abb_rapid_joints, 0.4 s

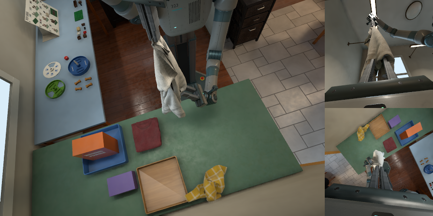R joints 156 23 -124 72 -35 108 -103, 511 -197 858, 0 0 -100, -61 -79 0, 5. L joints 11 -8 -23 86 140 -69 -104, 487 -131 436, 0 -61 79, -100 0 0, 33. Torso joints 889. Base. Camera 906 -202 1244, -40 -6 -91, 23 96 -16
T_ROB_R: MoveAbsJ [155.6,22.6,-124.2,71.7,-34.8,108.4,-102.8], vmax, fine, tool0;
T_ROB_R: g_MoveTo 5.2;
T_ROB_L: MoveAbsJ [10.6,-8.1,-23.3,86.0,139.8,-68.7,-104.1], vmax, fine, tool0;
T_ROB_L: g_MoveTo 33.0;
Set_torso [889.0];
Set_base [0.0,0.0,0.0];

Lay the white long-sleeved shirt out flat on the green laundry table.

T_ROB_R: MoveAbsJ [155.6,22.5,-124.2,71.5,-34.8,108.5,-102.9], vmax, fine, tool0;
T_ROB_R: g_MoveTo 7.0;
T_ROB_L: MoveAbsJ [11.0,-7.6,-24.5,86.5,140.5,-67.3,-104.6], vmax, fine, tool0;
Set_base [0.0,0.1,0.0];
